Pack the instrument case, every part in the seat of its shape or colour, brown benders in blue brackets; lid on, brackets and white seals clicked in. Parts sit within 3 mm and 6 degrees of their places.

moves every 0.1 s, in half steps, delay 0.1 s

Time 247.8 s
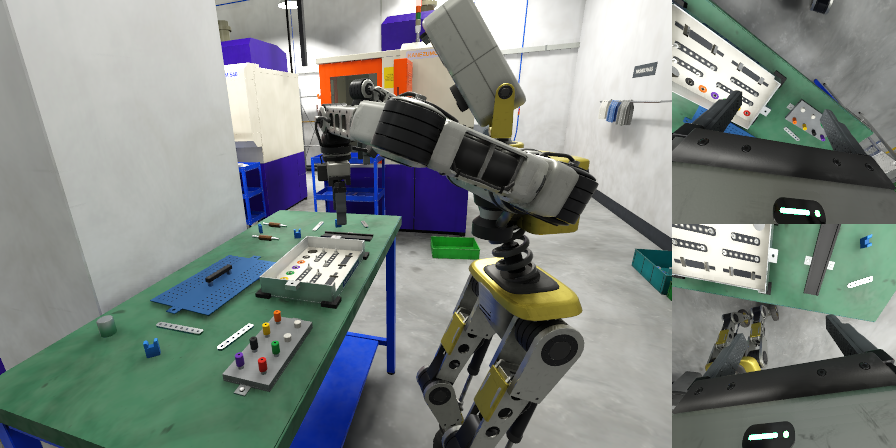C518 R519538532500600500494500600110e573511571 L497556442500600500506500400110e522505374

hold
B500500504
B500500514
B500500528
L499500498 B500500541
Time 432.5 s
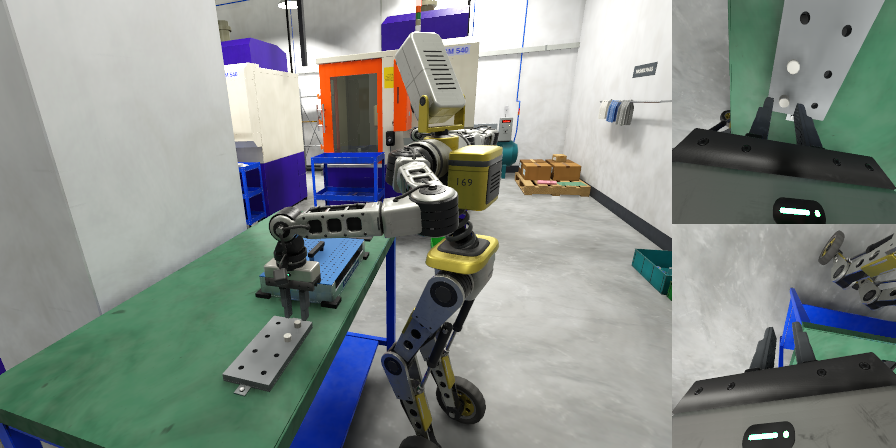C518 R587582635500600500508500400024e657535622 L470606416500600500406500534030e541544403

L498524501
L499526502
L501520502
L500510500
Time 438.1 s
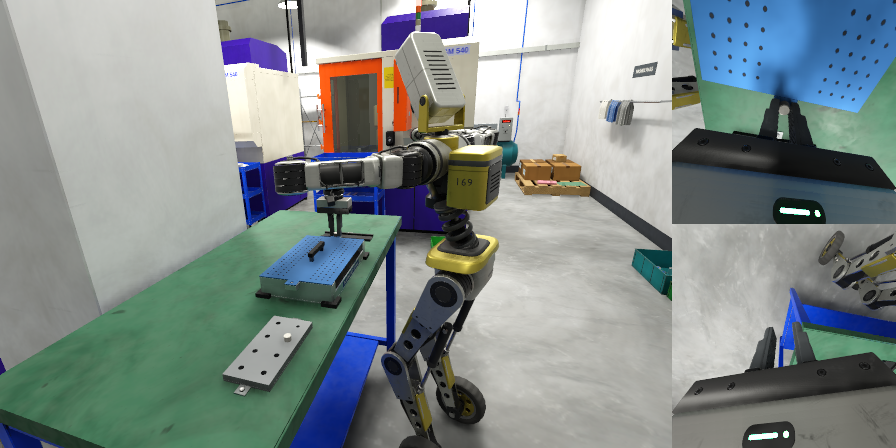C518 R587582635500600500508500400024e657534622 L493600529500600499406500534015e468535462

hold
hold
L499498498500500500515
L499498498500500500508
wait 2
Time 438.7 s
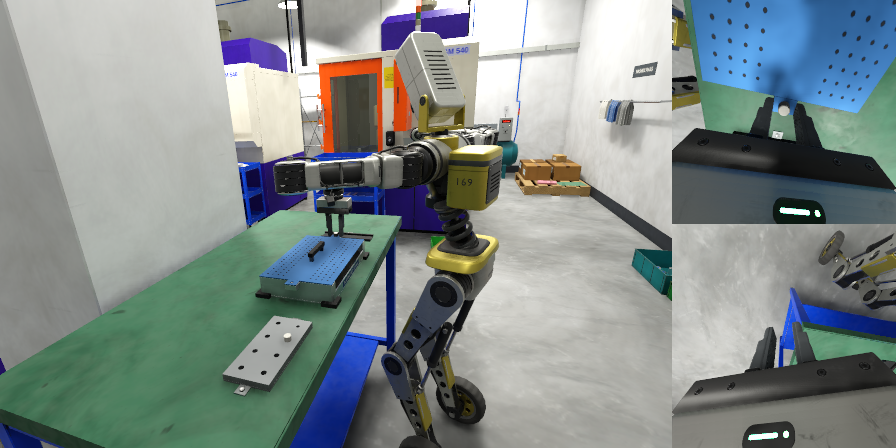C518 R587582635500600500508500400024e657534622 L493600528500600499406500534030e468535462

hold
hold
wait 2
L494476493
L484454479500500500507
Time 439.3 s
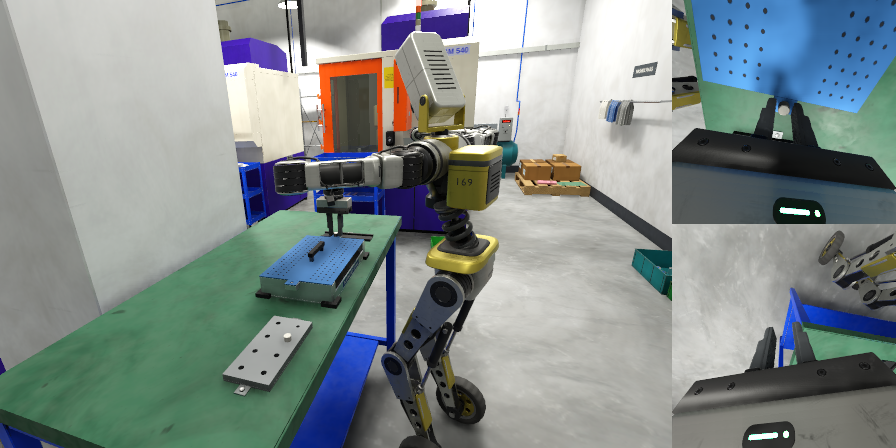C518 R587582635500600500508500400024e657534622 L493599528500600499406500534023e468535462

L466454449
L446466421
L435480405
L434492400
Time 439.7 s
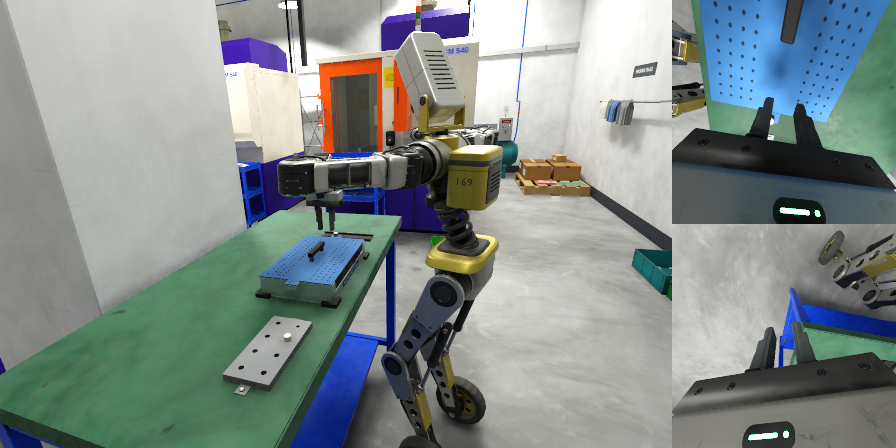C518 R587582635500600500508500400024e657534622 L484590515500600500406500534030e473533447

L437498397
L444500391
L454500388
L463500384
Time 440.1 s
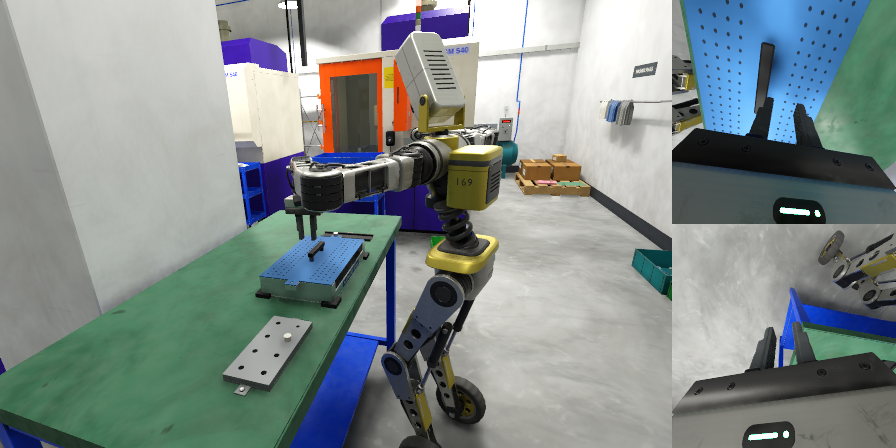C518 R587582635500600500508500400024e657534622 L471589492500600500406500534030e488536425

L472500381e589516439
L479500381e587516448
L489500381e590516455
L497500379e590514464
